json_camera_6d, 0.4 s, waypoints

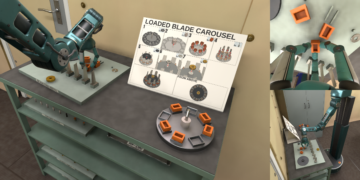R -230 -117 943, -4 80 59, 80 38 -46, 25, tips 0 -20 153, 20 12 153, -17 10 152. Base. Camera 523, 4 -80 -59
{"arm": {"position": [-0.230, -0.117, 0.943], "rotation": [0.597, -0.458, 0.659, 0.801, 0.381, -0.461], "gripper": 0.025, "thumb": [0.000, -0.020, 0.153], "index": [0.020, 0.012, 0.153], "middle": [-0.017, 0.010, 0.152]}, "base": [0.000, 0.000, 0.000]}

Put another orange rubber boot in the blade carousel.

{"arm": {"position": [-0.205, -0.136, 0.910], "rotation": [0.604, -0.452, 0.656, 0.796, 0.375, -0.475], "gripper": 0.010, "thumb": [0.000, -0.009, 0.148], "index": [0.006, 0.003, 0.147], "middle": [-0.007, 0.004, 0.147]}, "base": [0.000, 0.000, 0.000]}
